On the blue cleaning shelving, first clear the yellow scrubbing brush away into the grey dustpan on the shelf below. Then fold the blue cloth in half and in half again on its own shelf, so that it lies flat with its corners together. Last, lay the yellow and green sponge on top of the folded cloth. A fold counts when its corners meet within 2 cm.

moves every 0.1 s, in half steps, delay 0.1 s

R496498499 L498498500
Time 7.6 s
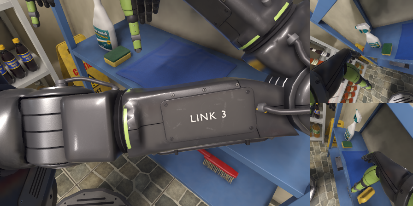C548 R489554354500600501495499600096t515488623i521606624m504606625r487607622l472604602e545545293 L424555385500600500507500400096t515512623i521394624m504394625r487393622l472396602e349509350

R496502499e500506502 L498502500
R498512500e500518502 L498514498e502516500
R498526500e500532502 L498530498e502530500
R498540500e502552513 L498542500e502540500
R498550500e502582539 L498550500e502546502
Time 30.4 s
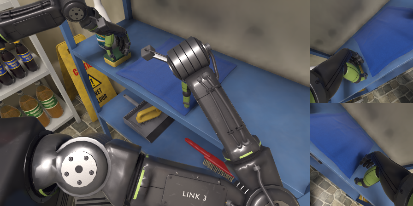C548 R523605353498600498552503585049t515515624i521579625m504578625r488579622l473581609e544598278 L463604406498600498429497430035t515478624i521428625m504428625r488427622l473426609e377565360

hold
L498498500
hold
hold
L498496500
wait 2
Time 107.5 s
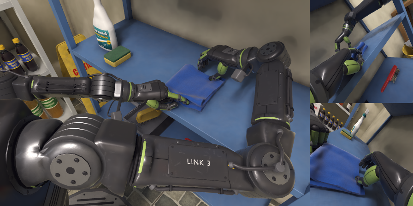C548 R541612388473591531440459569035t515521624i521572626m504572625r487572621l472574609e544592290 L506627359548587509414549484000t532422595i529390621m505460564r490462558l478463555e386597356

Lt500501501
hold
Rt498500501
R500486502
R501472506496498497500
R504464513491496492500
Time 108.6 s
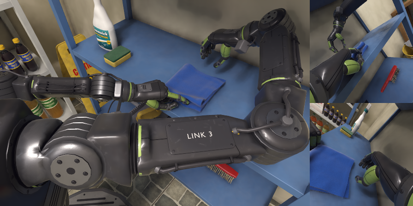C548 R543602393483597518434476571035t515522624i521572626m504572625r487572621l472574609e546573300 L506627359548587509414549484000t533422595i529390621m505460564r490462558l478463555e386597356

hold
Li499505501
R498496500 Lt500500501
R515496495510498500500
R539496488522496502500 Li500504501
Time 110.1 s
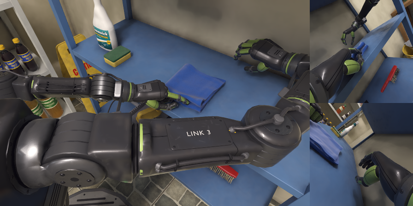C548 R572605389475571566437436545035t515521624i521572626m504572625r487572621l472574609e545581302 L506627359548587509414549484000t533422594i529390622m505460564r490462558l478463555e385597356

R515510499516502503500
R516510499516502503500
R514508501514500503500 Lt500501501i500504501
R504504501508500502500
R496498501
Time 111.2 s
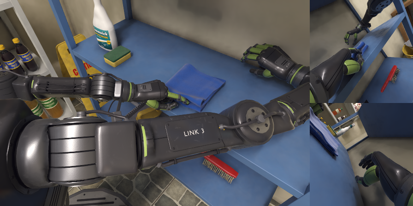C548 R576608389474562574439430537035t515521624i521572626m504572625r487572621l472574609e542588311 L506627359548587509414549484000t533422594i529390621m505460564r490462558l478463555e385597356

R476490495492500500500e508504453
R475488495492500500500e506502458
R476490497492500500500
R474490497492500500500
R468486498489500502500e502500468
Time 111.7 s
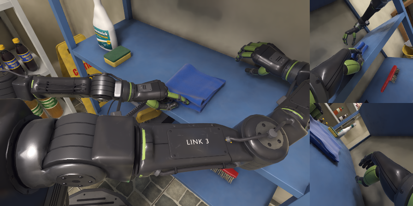C548 R571606389473567569439433542035t515521624i521572626m504572625r487572621l472574609e544587300 L506627359548587509414549484000t533422595i529390621m505460564r490462558l478463555e385597356

R456482497484500501500e501510465
R447478498480500500500e498516467
R439474498478500500500 Lt500501501
R431472498476500499500
R427482499477500502500
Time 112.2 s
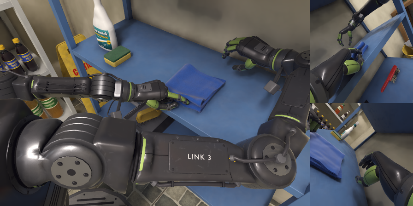C548 R556601389473580554439442555035t515521624i521572626m504572625r487572621l472574609e544590292 L506627359548587509414549484000t533422595i529390621m505460564r490462558l478463555e385597356

R426492501481500502500 Lt500502500i499504502
R428502502485500503500
R430506502489500504500
R430510502491500504500e498504487
R430510502491500504500 Lt500501502i500504501
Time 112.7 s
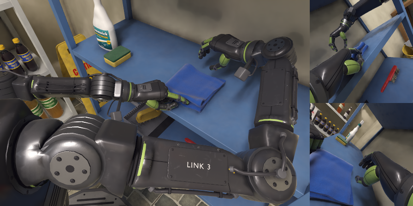C548 R536602389471586543441449562035t515521624i521572626m504572625r487572621l472574609e543592287 L506627359548587509414549484000t532423594i528390622m505460564r490462558l478463555e386597356

R434510501491500504500
R440514502491500504500
R457518501493500503500
R475520501
R488522500500500502500
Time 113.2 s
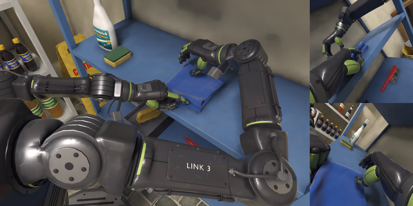C548 R523607390469588537442452566035t515521624i521572626m504572625r487572621l472574609e543593286 L506627359548587509414549484000t533422594i529390621m505460564r490462558l478463555e386596356

R494524499 Lt500500502
R496516499
hold
Lt500501501i500503501
Lt500501500
hold
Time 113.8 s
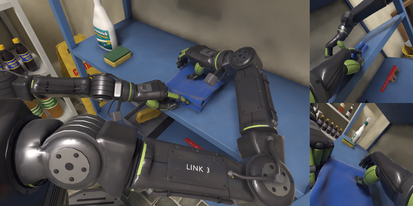C548 R522611390468587537443451566035t515522624i521572626m504572625r487572621l472574609e543594285 L506627359548587509414549484000t533422595i529390621m505460564r490462558l478463555e386597356

R501498504t500500501
R502500509e505486507
R502500511
R504500511498502500500
R504498513
R502500513 Li500504501
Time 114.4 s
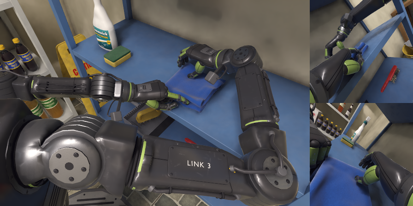C548 R524611392468588536443452567035t516522625i521572626m504572625r487572621l472574609e544591288 L506627359548587509414549484000t533422594i529390621m505460564r490462558l478463555e386597356

hold
R500500502t499500499
hold
hold
hold
R498482500 Li500504502
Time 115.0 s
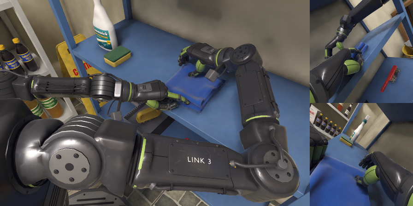C548 R524611393468588536443452567035t516522624i521572626m504572625r487572621l472574609e544590289 L506627359548587509414549484000t533422594i529390621m505460564r490462558l478463555e386597356

R503466496500500498500t498500500
R517468487500498498500t499500500
R533480476498496498500 Lt500502501
R547490471498494498500t501500500
R551496468498494498500
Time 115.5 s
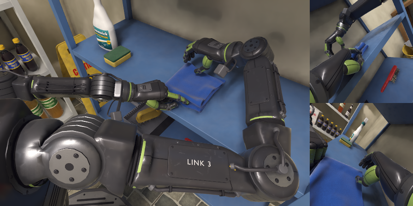C548 R531605389469588535441453565035t514522624i521572626m504572625r487572621l472574609e544591288 L506627359548587509414549484000t533422594i529390622m505460564r490462558l478463555e386597356

R551500468496496497500
R551500468496496497500
R544502472496494497500e502490500
R535504477e502488498 Lt500501502
R522510484498498498500e502496500
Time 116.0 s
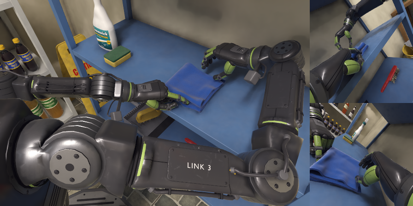C548 R544606381469589532437455564035t515522624i521572626m504572625r487572621l472574609e544591287 L506627359548587509414549484000t533422594i529390622m505460564r490462558l478463555e386597356

R512514492
R503518496 Li500503501
R500516500
R498510500
R498502500
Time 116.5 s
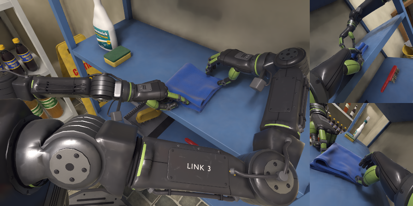C548 R546610379470590532437456564035t515522624i521572626m504572625r487572621l472574609e543592287 L506627359548587509414549484000t533422595i529390622m505460564r490462558l478463555e385597356

hold
hold
R499498506 Lt500501501
R500498510
R502498513500498500500
R502498513
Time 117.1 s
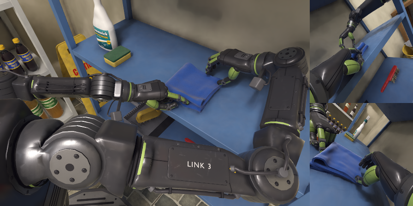C548 R546611381469590531436456563035t515522624i521572626m504572625r487572621l472574609e544590289 L506627359548587509414549484000t533422595i529390621m505460564r490462558l478463555e386597356

R500498512
R500498510 Lt501500501i500503500
R501498506
Rt500500501
Lt500501501
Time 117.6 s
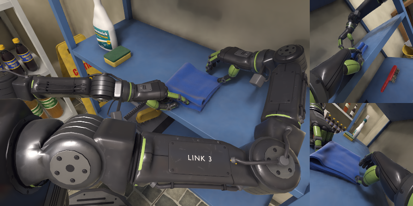C548 R547611383469590531436456563035t515522625i521572626m504572625r487572621l472574609e544589291 L506627359548587509414548484000t533421594i529390620m505460564r490462558l478463555e386597356

Li500504502
R498496502498500500500t499500500
R497484504
R498470508498500500500
R503464523495500495500
R507466536491500492500 Lt499502501
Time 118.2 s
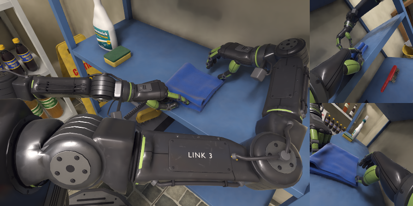C548 R547606386471591529436459564035t515522625i521572626m504572625r487572621l472574609e545584294 L506627359548587509414549484000t533422595i529390621m505460564r490462558l478463555e386597356

R507474538489502492500
R505480534491502492500
R502488519
hold
Li499503502
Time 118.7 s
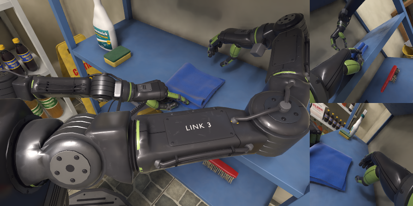C548 R549602393475594524434466567035t515522625i521572626m504572625r487572621l472574609e546571302 L506627359548587509414549484000t532422594i529390621m505460564r490462558l478463555e386597356

hold
hold
hold
R489506473504500503500 Li500504501
R480512449509498506500e499586447 Lt501501502
R480514439511498508500e491592443
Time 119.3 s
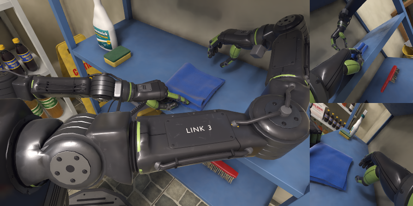C548 R548603389474593526435463566035t515522625i521572626m504572625r487572621l472574609e545581296 L506627359548587509414549484000t532422594i529390622m505460564r490462558l478463555e386596356

R481514443509500508500e488576451
R487520465505500505500
R495522487
R498520502
R501518506
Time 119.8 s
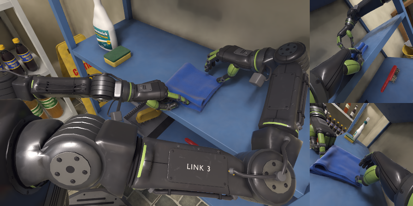C548 R545608380470590531436457564035t515522625i521572626m504572625r487572621l472574609e543593288 L506627359548587509414549484000t533422595i529390621m505460564r490462558l478463555e386597356

R502510511
R504502513
R504500513
R504500511 Lt500501501
R502498511t501500500 Li500505501
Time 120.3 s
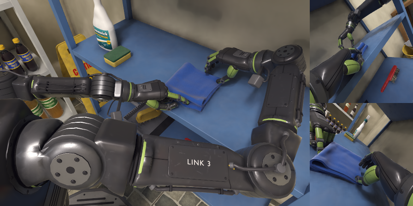C548 R546611383470590531436457564035t515522625i521572626m504572625r487572621l472574609e544591291 L506627359548587509414549484000t533422595i529390621m505460564r490462558l478463555e386597356

R502498511t500500499
R501498506
R500498502
Rt500499500
hold
R498496500 Li500504502
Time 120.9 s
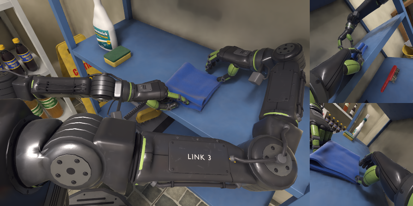C548 R547611385470590531436457564035t515522624i521572626m504572625r487572621l472574609e544589292 L506627359548587509414549484000t533422595i529390621m505460564r490462558l478463555e386597356

R502482500502500500500
R508468502506500501500 Lt499501501
R524470505513500498500
R542480506521500498500e502486511
R552486506525500499500 Lt500501500
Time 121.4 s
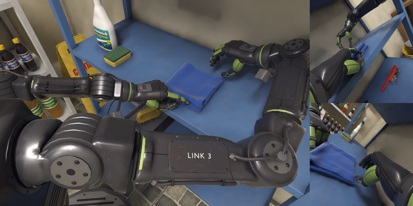C548 R552605386470587539436451559035t515521624i521572626m504572625r487572621l472574609e545587294 L506627359548587509414549484000t532422595i529390622m505460564r490462558l478463555e386597356

R556490507527500497500
R556496507529502498500e500500531
R554502507529504500500e494516538
R550510506530504502500e491520545 Li500503501
R546516505530506502500e488524551
